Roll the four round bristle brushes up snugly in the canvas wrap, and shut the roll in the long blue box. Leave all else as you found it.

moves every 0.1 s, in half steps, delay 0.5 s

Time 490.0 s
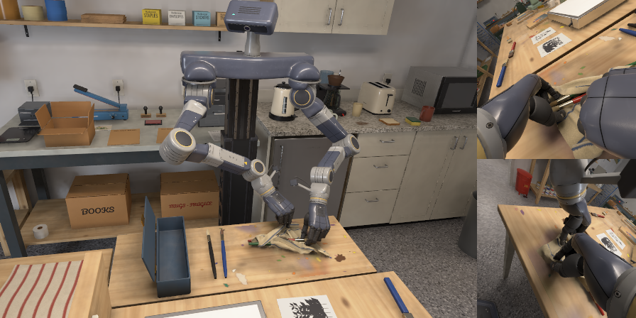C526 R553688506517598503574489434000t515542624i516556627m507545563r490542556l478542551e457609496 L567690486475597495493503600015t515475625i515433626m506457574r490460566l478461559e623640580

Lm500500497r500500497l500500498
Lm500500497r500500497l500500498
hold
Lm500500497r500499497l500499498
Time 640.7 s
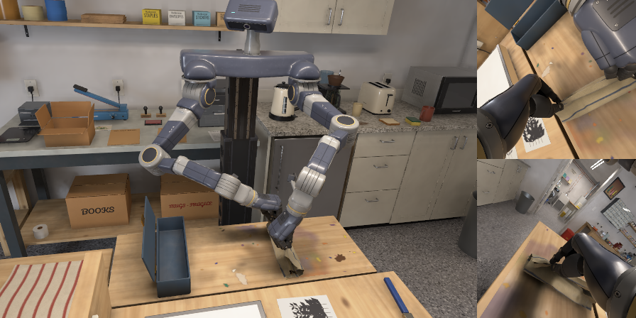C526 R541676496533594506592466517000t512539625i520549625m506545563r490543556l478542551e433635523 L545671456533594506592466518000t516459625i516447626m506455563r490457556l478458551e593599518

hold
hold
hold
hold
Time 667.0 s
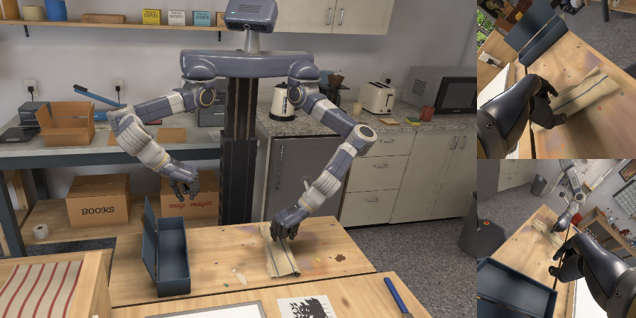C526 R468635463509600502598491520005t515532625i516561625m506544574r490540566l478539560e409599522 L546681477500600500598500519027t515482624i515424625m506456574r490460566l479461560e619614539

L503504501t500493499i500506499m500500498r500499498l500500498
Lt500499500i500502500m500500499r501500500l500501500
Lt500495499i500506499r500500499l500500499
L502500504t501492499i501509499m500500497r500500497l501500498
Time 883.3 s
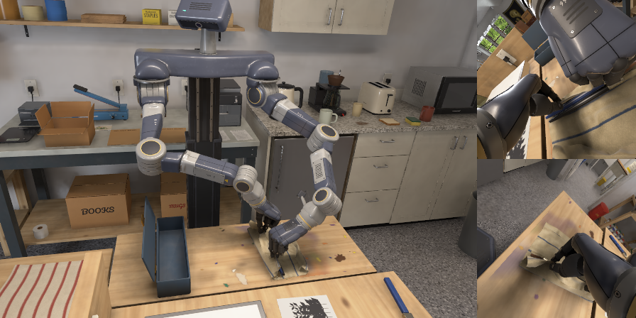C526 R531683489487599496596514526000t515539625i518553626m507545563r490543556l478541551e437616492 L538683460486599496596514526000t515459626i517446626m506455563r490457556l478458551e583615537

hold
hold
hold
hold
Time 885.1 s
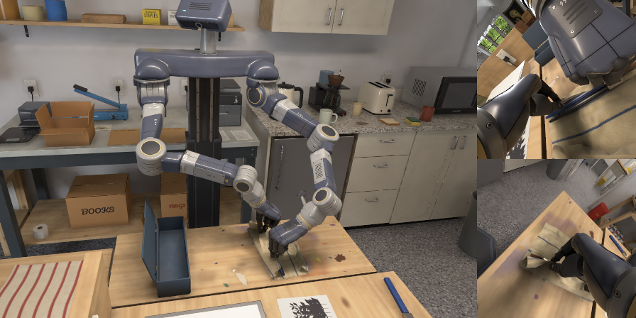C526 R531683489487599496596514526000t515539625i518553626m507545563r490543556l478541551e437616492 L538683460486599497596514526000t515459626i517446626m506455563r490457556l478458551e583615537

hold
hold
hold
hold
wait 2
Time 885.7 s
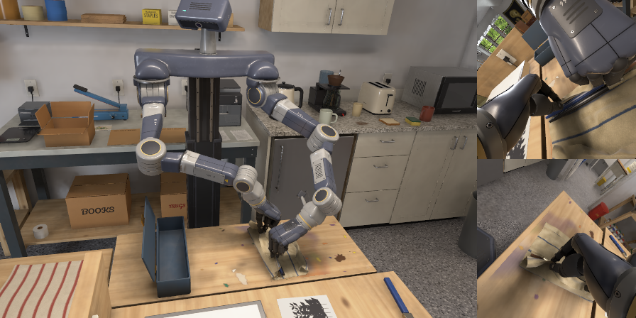C526 R531683489487599496596514526000t515539625i518553626m507545563r490543556l478541551e437616492 L538683460486599497596514526000t515459626i517446626m506455563r490457556l478458551e583615537

hold
hold
hold
hold
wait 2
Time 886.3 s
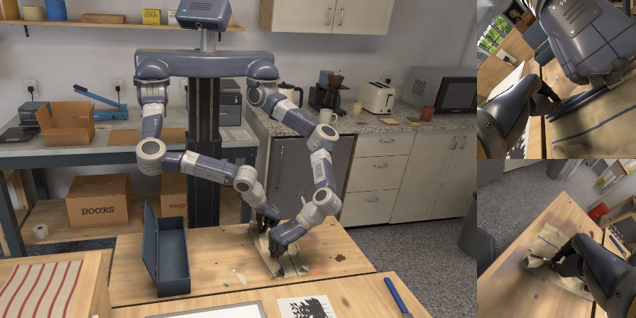C526 R531683489487599496596514526000t515539625i518553626m507545563r490543556l478541551e437616492 L538683460486599496596514526000t515459626i517446626m506455563r490457556l478458551e583615537

hold
hold
hold
hold
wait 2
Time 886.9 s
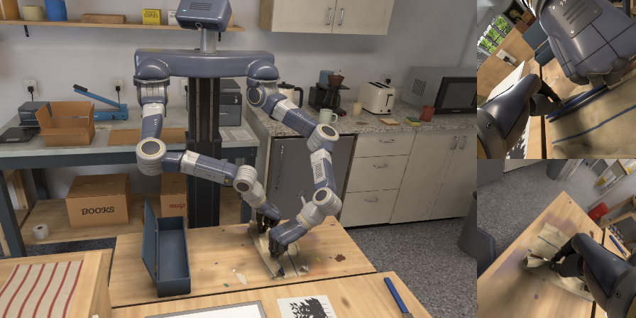C526 R531683489487599496596514526000t515539625i518553626m507545563r490543556l478541551e437616492 L538683460486599497596514526000t515459626i517446626m506455563r490457556l478458551e583615537

hold
hold
hold
hold
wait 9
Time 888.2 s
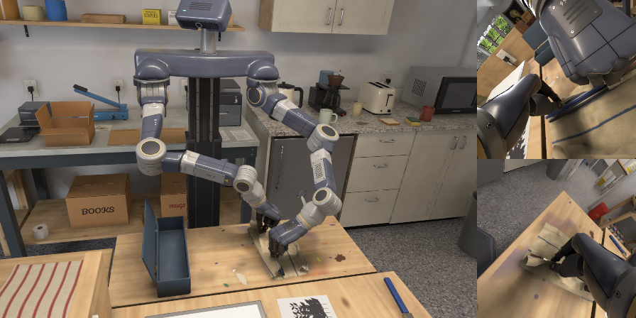C526 R531683489487599496596514526000t515539625i518553626m507545563r490543556l478541551e437616492 L538683460486599497596514526000t515459626i517446626m506455563r490457556l478458551e583615537

hold
hold
hold
hold
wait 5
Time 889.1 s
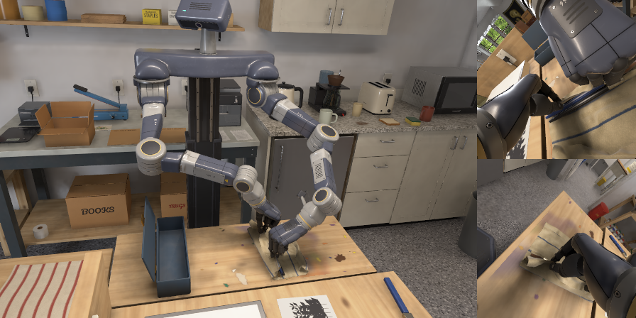C526 R531683489487599496596514526000t515539625i518553626m507545563r490543556l478541551e437616492 L538683460486599497596514526000t515459626i517446626m506455563r490457556l478458551e583615537

hold
hold
hold
hold
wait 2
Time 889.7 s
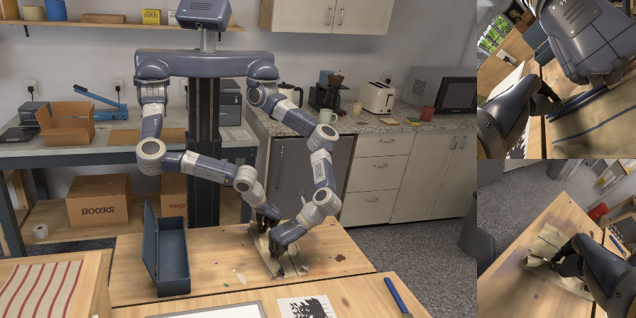C526 R531683489487599496596514526000t515539625i518553626m507545563r490543556l478541551e437616492 L538683460486599497596514526000t515459626i517446626m506455563r490457556l478458551e583615537

hold
hold
hold
hold
hold
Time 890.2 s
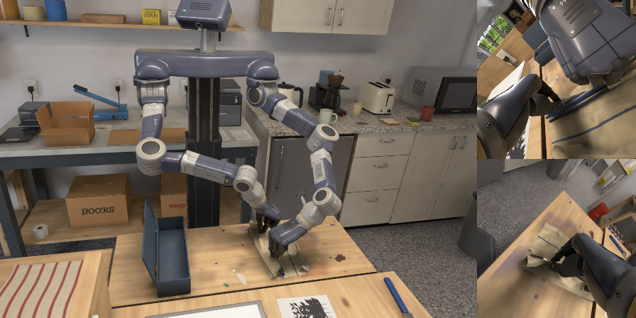C526 R531683489487599496596514526000t515539625i518553626m507545563r490543556l478541551e437616492 L538683460486599497596514526000t515459626i517446626m506455563r490457556l478458551e583615537

hold
hold
hold
hold
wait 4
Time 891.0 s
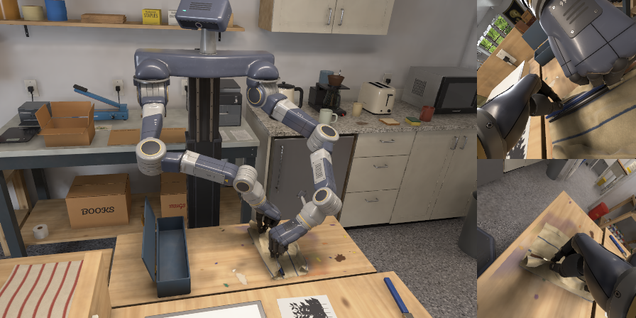C526 R531683489487599496596514526000t515539625i518553626m507545563r490543556l478541551e437616492 L538683460486599496596514526000t515459626i517446626m506455563r490457556l478458551e583615537

hold
hold
hold
hold
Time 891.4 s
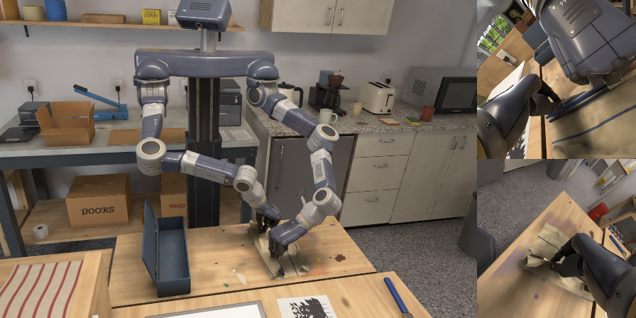C526 R531683489487599496596514526000t515539625i518553626m507545563r490543556l478541551e437616492 L538683460486599497596514526000t515459626i517446626m506455563r490457556l478458551e583615537

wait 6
R506500503497500511500 L506500503497500511500
R514500506493500522500 L514500506493500522500
R518500509492500527500 L520500508492500527500e493526513
R515500508492500527500 L518502509493500526500e489522506
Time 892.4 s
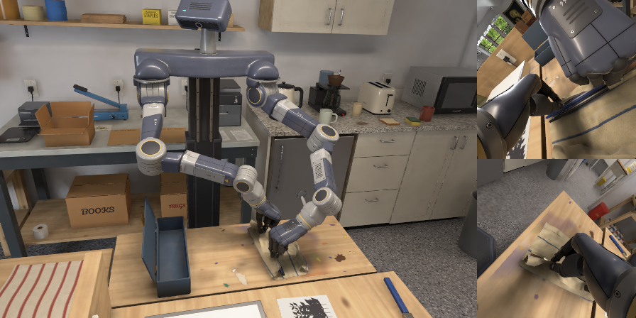C526 R531683489487599496596514526000t515539625i518553626m507545563r490543556l478541551e437616492 L538683460486599497596514526000t515459626i517446626m506455563r490457556l478458551e583615537

R513502507494500523500 L513502507494500523500e487520500
R509502504495500516500 L507502505496500518500
R502500504496500509500 L502500504498500510500
L496500502499500503500
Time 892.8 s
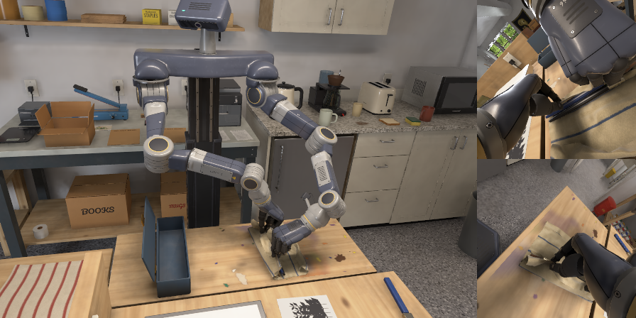C526 R533683490474596493593527525000t515539625i518553626m507545563r490543556l478541551e447612492 L540683460473596493593528525000t515459626i517446626m506455563r490457556l478458551e582619540

L496498502
hold
hold
hold
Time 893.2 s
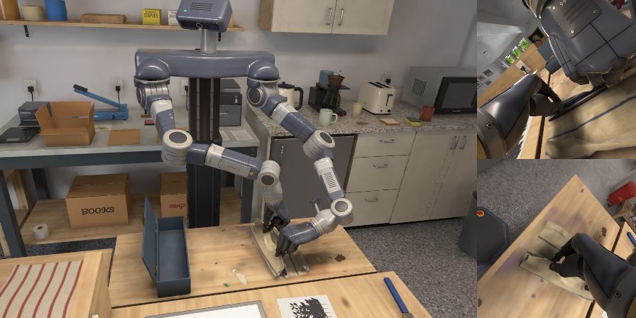C526 R535683490461592490588540524000t515539625i518553626m507545563r490543556l478541551e456609495 L542684461461591490588540524000t515459626i517446626m506455563r490457556l478458551e581622541

hold
hold
hold
hold
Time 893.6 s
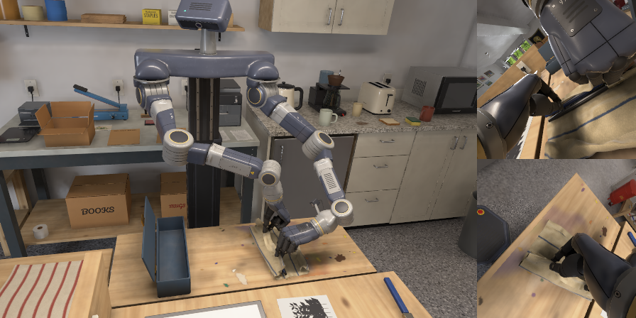C526 R535683490461591489588541524000t515539625i518553626m507545563r490543556l478541551e457609495 L542684461460591490588541524000t515459626i517446626m506455563r490457556l478458551e580623541

hold
hold
hold
hold
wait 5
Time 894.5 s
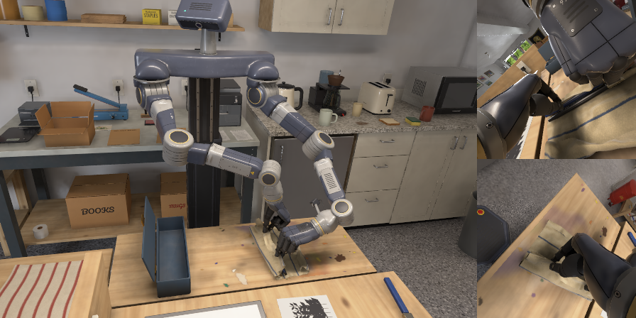C526 R535683490461591489588541524000t515539625i518553626m507545563r490543556l478541551e457609495 L542684461460591490588541524000t515459626i517446626m506455563r490457556l478458551e580623541

hold
hold
hold
hold
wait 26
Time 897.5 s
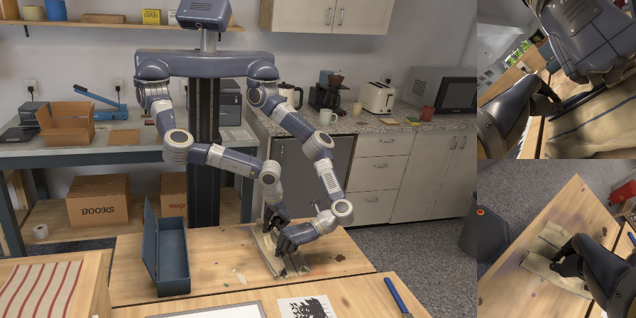C526 R535683490461591489588541524000t515539625i518553626m507545563r490543556l478541551e457609495 L542684461460591490588541524000t515459626i517446626m506455563r490457556l478458551e580623541

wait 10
R501500502 L502500504
R506502503t501513496i500489496m500500502r500500501l500500501 L505500504t501486495i502515495m500500502r500501501l501501501
R507502505t500501498i498500499m500499506r500500504l501499505 L507502505t500498498i500503498m500500506r500502503l501501504
R507502505t500492499i496512500m500497508r500499506 L507502505t500510499i498489500m500502508r501503506l500501505
R509500504t501490499i498513500m500499508r500498508l501498507 L507500505t500511498i498488499m500500506r500502508l501502507
R510500506i498513499m500500506l500499504 L510500506t500511498i498486498m500500506
R510500506i499506499m500500502r500498503l500499503 L512500505t500506499i499494499m500500502r500500504
R510500506t500499500i500501500m500500502r500500501 L510500506t500502500i500499500m500500502l500500501
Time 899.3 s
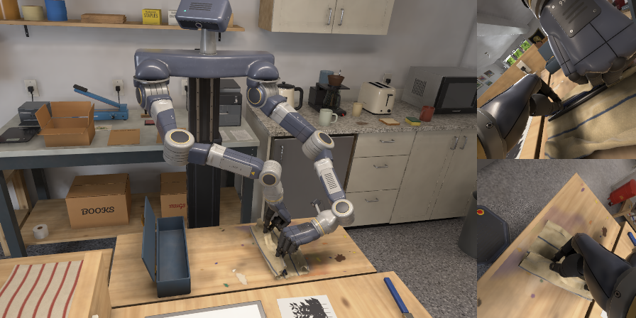C526 R535684490461591489588541524000t515539625i518553626m507545563r490543556l478541551e458609496 L543684461461591490588541524000t515459626i517446626m506455563r490457556l478458551e580623541

R506500503r500500501l500500501 L505498504m500500501
Rr500500501
L496498502
hold
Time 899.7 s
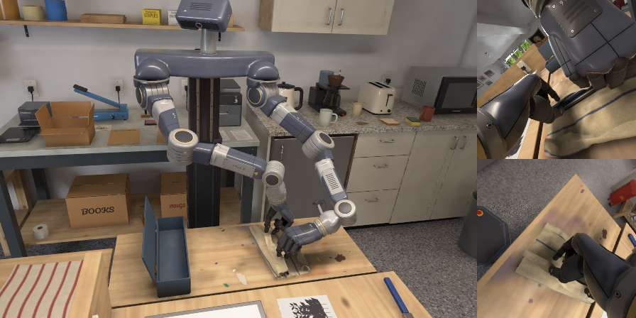C526 R538684491461591489588541524008t515530624i515563626m507543572r490541564l479539558e461609497 L545685462460591490588541524008t515469624i515437625m506456571r490460564l479461558e581623541

hold
hold
hold
hold
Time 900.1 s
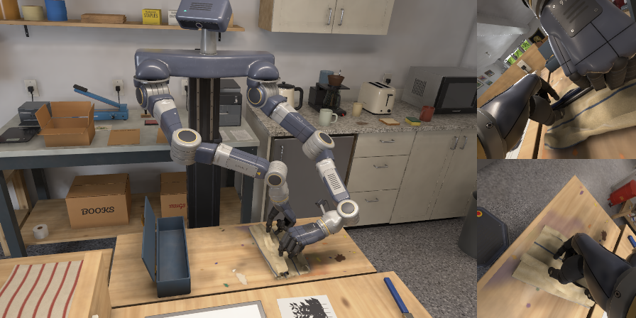C526 R540685492461591489588541524009t515529624i515565626m507543574r490540566l479539559e463609498 L547685462460591490588541524010t515471624i515435625m506456574r490460566l479461559e581623541

L495498503
hold
L497498504
hold
R496488502 L496488502499500498500
R494470501502500495500 L494470501500500496500
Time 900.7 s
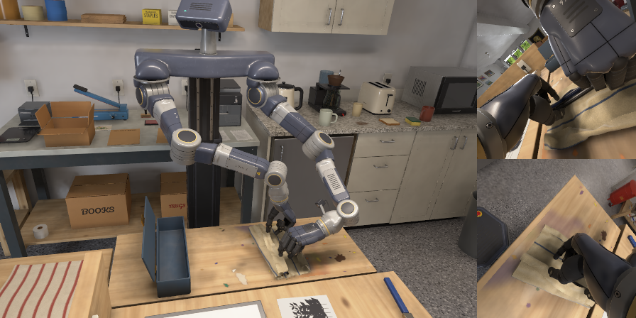C526 R540685492461591489588541524009t515529624i515565626m507543574r490540566l478539560e463610498 L547685462460591490588541524010t515471624i515436625m506456574r490460566l479461559e581623541

R486464499504500486500e459490474 L487464498504500486500
R474476498508500476500e429506468 L477474492507500474500
R466488495510500468500t500499500i500501500e408526472 L469486489509500466500i500499500e510456477
R463494495510500463500 L468492487511500465500e502452470
R466496495510500463500 L470494486510500463500t500501500e494452463
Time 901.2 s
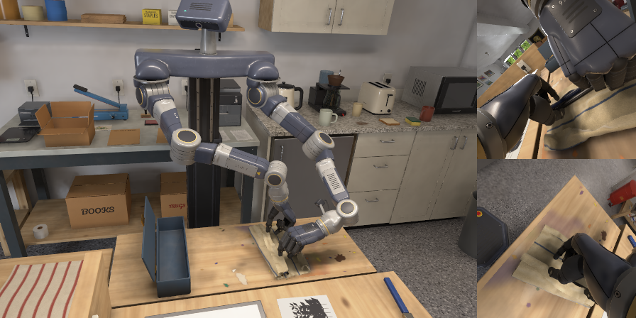C526 R540684492461591489588541524009t515529624i515565626m507543574r490540566l478539560e462609498 L547684462461591489588541524010t515471624i515436625m506456574r490460566l479461559e581623541

R467498497511500465500 L471496488508500464500e488456459
R468498499511500465500t500499500 L472496490508500464500e480454454
R467498497511500465500 L470496491509500466500e472450447
R466498495510500463500i500501500 L469496489509500466500t500501500i499499500e461454444
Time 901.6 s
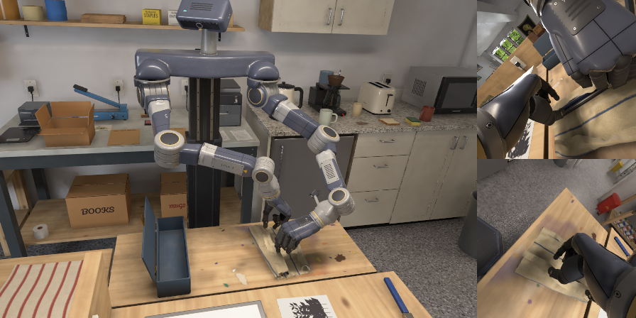C526 R536679491477597494594524526009t515529624i515565626m507543574r490540566l478539560e448611492 L544679461477597494594524525010t515471624i515435625m506456574r490460566l479461559e585616540

R466498495510500463500 L471496488510500463500
R474500498508500473500 L477496490507500471500i500499500
R488500499 L487498498502500487500
R498500501501500497500
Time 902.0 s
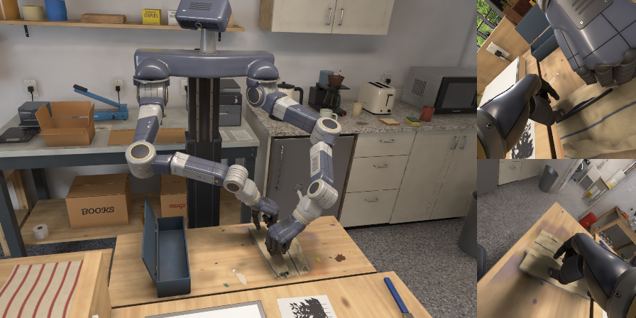C526 R529678490507600502596492526011t515528624i515565626m507543574r490540566l478539560e423624495 L538679457507600502596492526012t515472624i515435625m506456574r490460566l479461559e581602529

L504498503
L501498502
R499500498502500495500 L496502502503500492500
R496506488504500482500 L493508504506500481500
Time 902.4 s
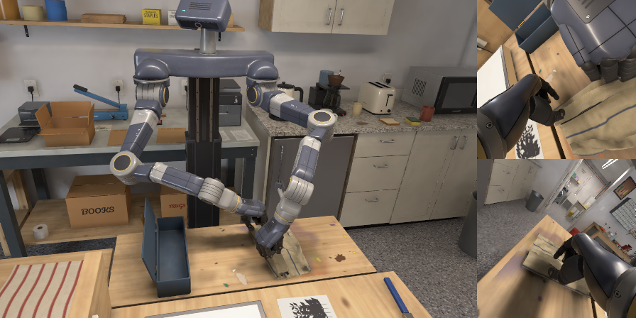C526 R524678489529595508592470525012t515528624i515566626m507543574r490540566l478539560e414633502 L534678455528596508592470525013t515473624i515434625m506456574r490460566l479461559e574597521

R495512482507500471500 L491512505507500471500
R495514482508500469500 L491514505508500469500
R498516488507500474500 L495518503507500474500
R502522495505500479500 L502522504505500479500
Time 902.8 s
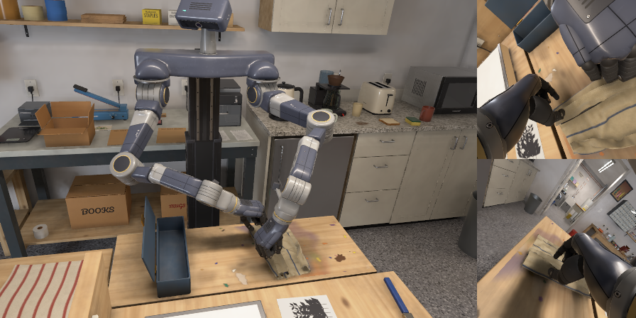C526 R525678489531595508592468525012t515528624i515566626m507543574r490540566l479539560e414635504 L534678455530595508592469525013t515473624i515434625m506456574r490460566l479461559e573596520

R510520502502500487500 L508518507502500487500
R517508507 L516506509502500495500e496498497
R520496508 L520496508
R519490506500500500500 L520492508
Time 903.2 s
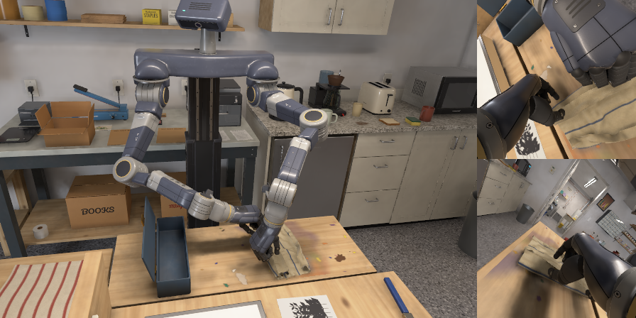C526 R525680486547587513584451523012t515528624i515566626m507543574r490540566l479539560e414642510 L533681456546588513585452523013t515473624i515434625m506456574r490460566l479461559e566594515

R517488507499500503500e510488485 L517490507499500503500
R517490507498500505500e507484483 L515488508498500505500
R513492507498500505500 L512488505497500506500
L505494504
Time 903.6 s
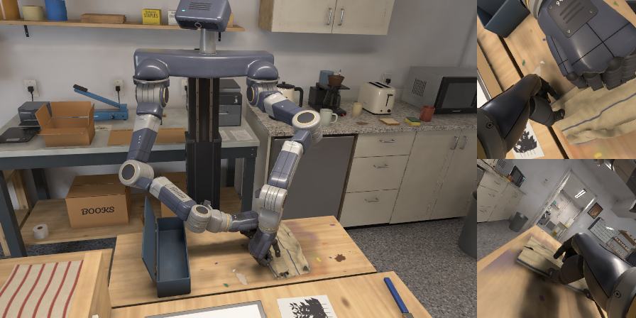C526 R527684485555582515579443522012t515528624i515566626m507543574r490540566l479539560e418645514 L535684457555582516579443522013t515473624i515434625m506456574r490460566l479461559e562594513

hold
hold
hold
R506498503497500508500 L507498505499500507500
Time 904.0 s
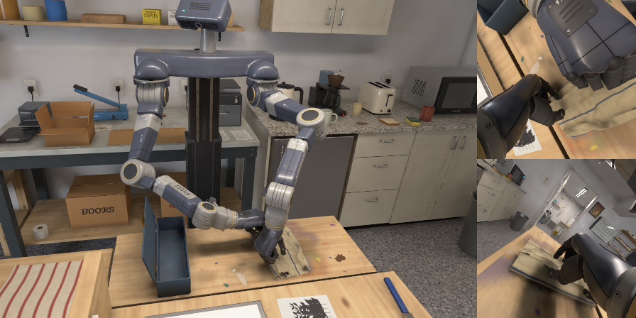C526 R531682486554583515580444522012t515528624i515566626m507543574r490540566l478539560e420643511 L539682458554583515580444522013t515473624i515434625m506456574r490460566l479461559e566593515

R514498506495500516500 L517496507497500515500
R521496509493500522500 L524496508493500522500
R523498510492500524500 L525498509493500526500
R525502509492500527500 L523502510493500529500
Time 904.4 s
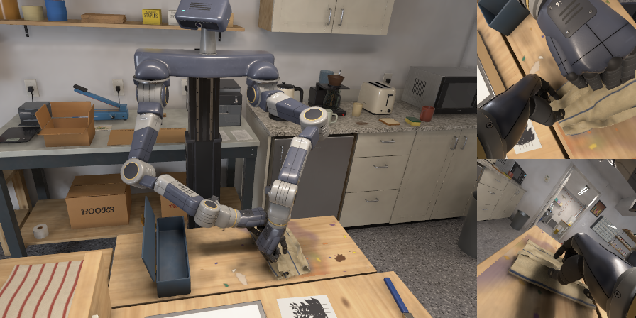C526 R532681487553584514581445522012t515528624i515566626m507543574r490540566l478539560e420643511 L540682458552584514581446522013t515473624i515434625m506456574r490460566l479461559e567593516

R523504510493500529500 L523506508491500530500e535532540
R521508509492500531500 L523508508491500530500e529534537
R519510506491500530500e551448468 L520510508493500529500e520538534
R511506503493500517500e534468482 L512508505494500519500
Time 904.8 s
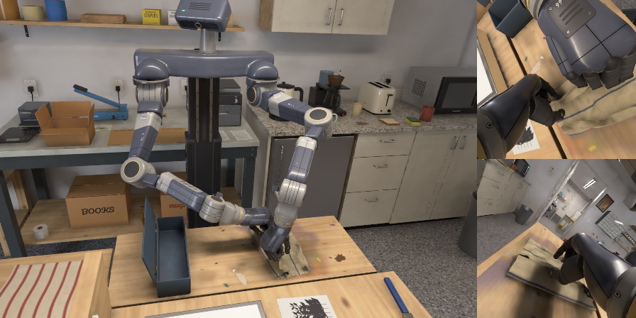C526 R535681487541590511587457524012t515528624i515566626m507543574r490540566l478539560e423637504 L544682459541590511587457524013t515473624i515434625m506456574r490460566l479461559e576596522

hold
hold
hold
hold
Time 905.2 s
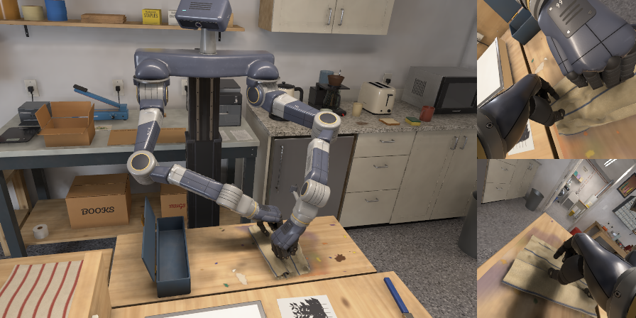C526 R539683489523597507594476526012t515528624i515566626m507543574r490540566l479539560e430629498 L547683460523597506594476525013t515473624i515434625m506456574r490460566l479461559e582601529

hold
hold
L500500504
hold
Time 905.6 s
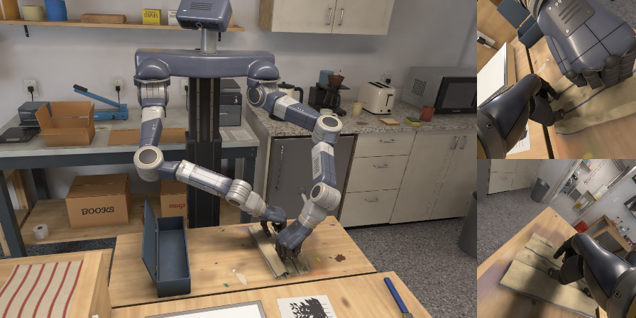C526 R540684489515599504595484526012t515528624i515566626m507543574r490540566l479539560e434625495 L549685460514599504595485526013t515473624i515434625m506456574r490460566l479461559e583604532

hold
hold
R505502513497500508500t500503499i500496499 L503500510497500508500t501498500i500502500
R510506524497502515500t501509498i501491498m500500498r500500498l500500499 L511504517496500518500t501490498i501509498m500500498r500500498l500500499
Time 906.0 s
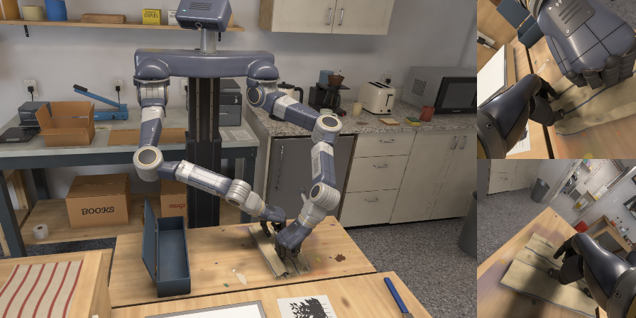C526 R540684489515599504595484526012t515528624i515566626m507543574r490540566l479539560e434625496 L549685460515599504595485526013t515473624i515434625m506456574r490460566l479461559e583604532

R513508529496500518500t500502500i500498500m499500500r500499500l501500500 L515508519493500522500t500495500i500504500m500501500r500500501l500500501
R511512526495500516500t501509498i501491498m500500499r500500499l500500499 L515512519494500519500t499500500i499500500m500500501r500500501
R506520515497500511500t499499501i499501501m500500501r500500501l500500501 L507518514498500513500t501493498i501507498m500500499r500500499l500500499
R500524504t500505499i500494498m500501500r500501500l500500499 L501524506t500500501i500501501m500500501r499500500l501500500
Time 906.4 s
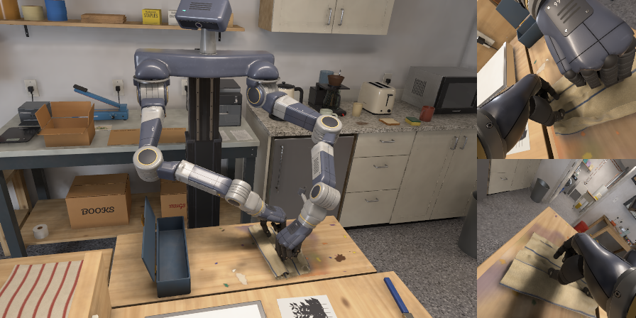C526 R540685489513599503596487526011t515528624i515566626m507543574r490540566l479539560e435624495 L549685461513599503596487526013t515473624i515434625m506456574r490460566l479461559e584605534

R496518502t501513496i502487495m500500497r500501498l500500498 L496518500t501493498i501507498m500500499r500500499l500500499
R496508502t500498501i500502501m500500501r500500501l501500500 L496508500t501486495i502513495m500500497r500499498l500500498
Rm500500501 L499502503t499502501i499497501m500500501r500500501l500500501
Rr500500502l500500502 Lt499507502i499493502l500500501
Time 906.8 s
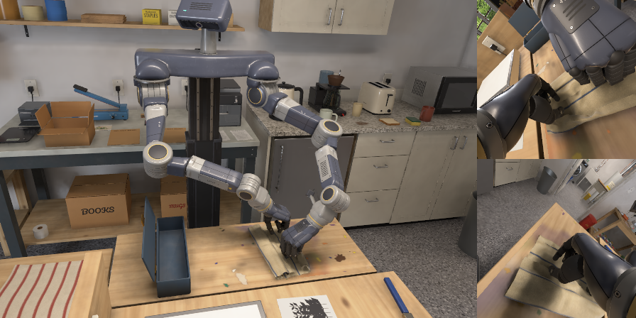C526 R543688494502600500596498526000t516536623i516557624m507543574r490540565l478539559e442620495 L552688464499600500596501526005t515468624i516439625m506456574r490460566l479461560e586612540

Ri499504501l500500501 L499498503m500500502
Rt500497501 Lt500506502i499495502m500500501
Lt500504501
Lt500504502i500499501
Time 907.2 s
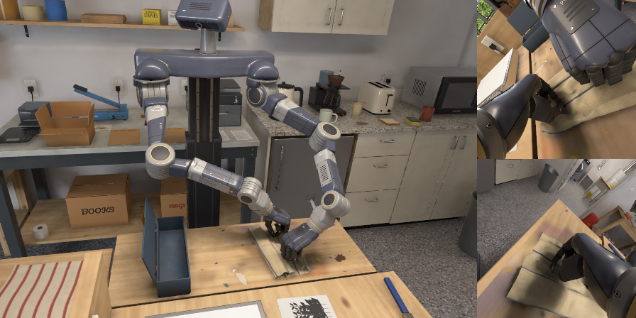C526 R543691494501600501596498526000t515538623i517555624m507543573r490540565l479539558e443622496 L552691464498600500597501526000t516459621i517448622m506456572r490460564l478461558e585614539

Rt500498500 Lt500504501i500498500
Rt500497500 Lt500504501
hold
hold
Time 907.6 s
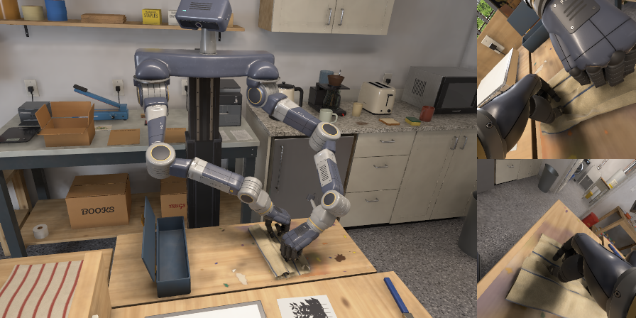C526 R543690494502600501596498526003t515534624i515560626m506544574r490541566l479539560e443622496 L552691464498600500597502526002t515465624i516440625m507457574r490460566l478461560e585614539

R496498502 L499500503
R496498500 L496498502
R490496498 L493498499
R486496499t500499501 L488498499t499503500
R484498499t500501500 L486500499
R485500497e491496496 L484500499t499500500e495496491
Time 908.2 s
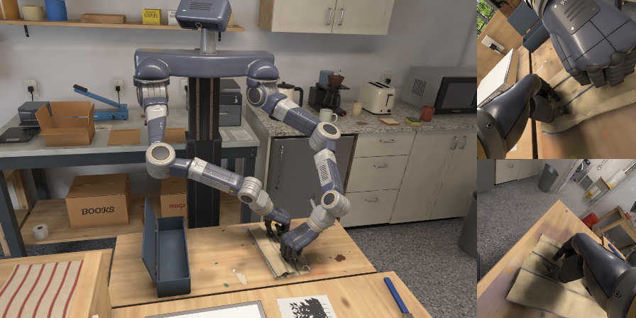C526 R543690494501600501596498526004t515532624i515560626m506544574r490541566l479539560e443622496 L552690464499600500597501526004t515467624i516439625m507457575r490460566l478461560e585614539

R486498499 L484500499
R486498499t500501500 L486500499t500497499
R490500498 L488500499t500496499
Lt500495499
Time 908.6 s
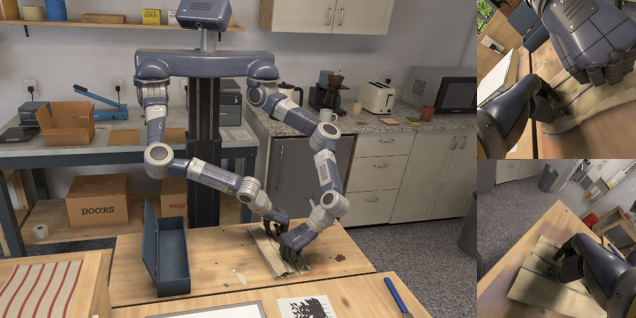C526 R541690494502600501596498526006t515531625i515561626m506544574r490541566l479539560e441622495 L551690464499600500596501526008t515471625i516439625m507457575r490460566l478461560e585614539

R496498502
Lt500496499
Li499500500
Lt501498500
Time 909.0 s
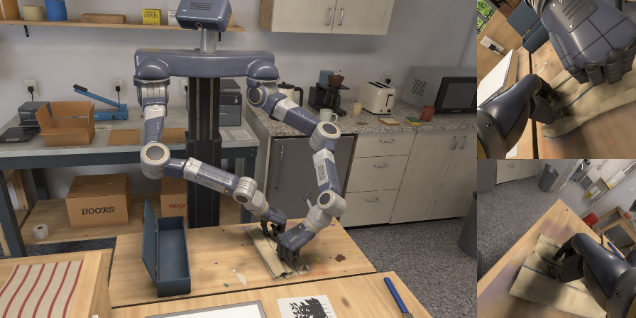C526 R539690493502600500596498526004t515533624i515561626m506544574r490541566l479539560e439621494 L549690463499600500596501526009t514472625i516439625m507457575r490460566l478461560e584613538

Lt501500500
L498498501t500501501
R499498503498500505500 L501498502498500505500t500502500i499498500
R501498502495500516500 L504498503494500519500
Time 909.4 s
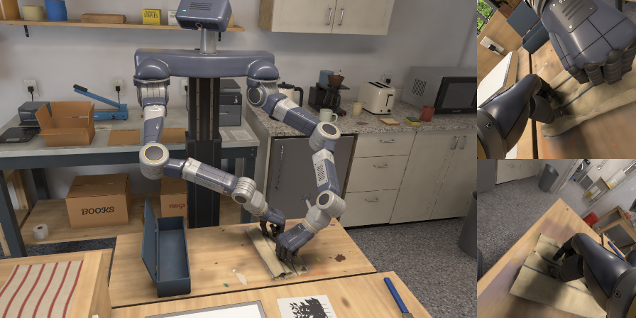C526 R538690493501600501596498526004t515533624i515561626m506544574r490541566l479539560e438622494 L548690463499600500597501526004t514467624i516439625m507457575r490460566l478461560e584613538

R502498504494500519500t500497500i500503500 L505498504493500522500t500505500i499496500
R502498504 L503498505i500497500
R501500502500500500500t500494500i500506500 L502500504500500500500t500507501i500496500
Ri499506500 L498500501502500495500t500507501i500497500
R498498501500500496500t500494500i499510500 L498500501502500495500t500510501i499495500
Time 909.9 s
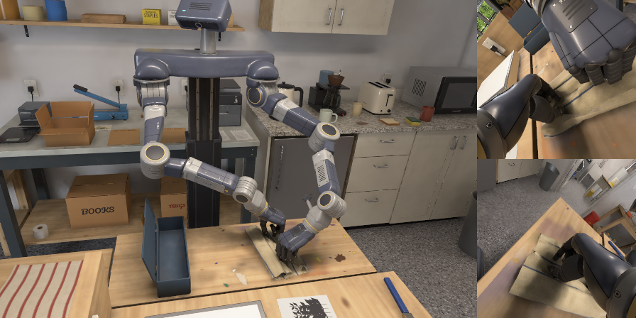C526 R538690493498600500596502526004t515533624i515561626m506544574r490541566l479539560e439621494 L548690463495600499596505526004t515467624i515439625m507457575r490460566l478461560e584614538

R501498502t500495500i499509500 Lt500510500i500496500
R502500504501500497500t500494500i500508500 L502500504501500497500t500512500i500495500
Ri500503500 Lt500511500i500496500
Ri500501500 L501500502501500497500
